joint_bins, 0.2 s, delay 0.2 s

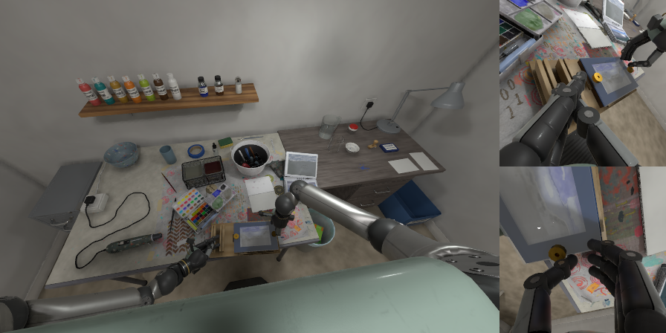R joints 23 33 -52 87 -72 -50 130, 402 -186 47, 0 1 -100, 97 -25 0, 14, tips 0 -17 145, 23 16 147, 0 15 147, -23 15 146. L joints 24 49 -105 92 34 3 160, 360 104 72, 56 -69 -47, -54 -73 42, 0, tips 0 -22 142, 23 -3 154, 0 -34 158, -23 -8 155. Torso joints 908. Base. Head -9 52. Camera 127 -10 888, 61 -9 -78, -15 -99 0

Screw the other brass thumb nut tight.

128 129 129 131 123 128 132 29 128 128 128 128 128 128 128 128 128 128 128 128 128 128 128 128 128 128 128 0 128 128 128 128 128 128 128 128 128 128 128 128 128 128 128 128 128 128
